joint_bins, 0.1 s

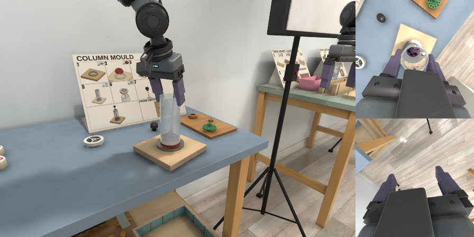R joints -30 8 -19 115 28 -84 -8, 239 -196 190, 0 0 -100, 0 -100 0, 94. L joints 9 79 -80 109 -4 -16 49, 220 375 169, 25 -23 -94, -68 -73 0, 59. Torso joints 786. Base. Camera -340 463 320, 92 -18 -35, -19 -98 1

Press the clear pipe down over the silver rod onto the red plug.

128 128 128 128 128 128 128 255 128 127 128 127 128 128 128 133 128 128 128 128
